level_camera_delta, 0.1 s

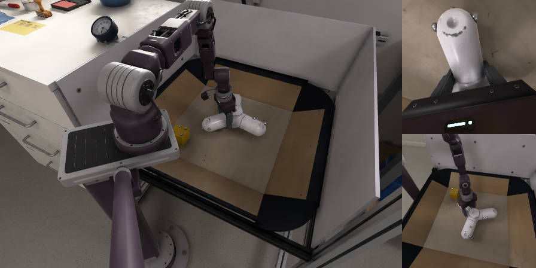R 113 723 732, 12 99 6, -39 -1 92, 65. Camera 785, 0 74 67, 100 0 0

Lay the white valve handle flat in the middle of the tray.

R495503497500500500486
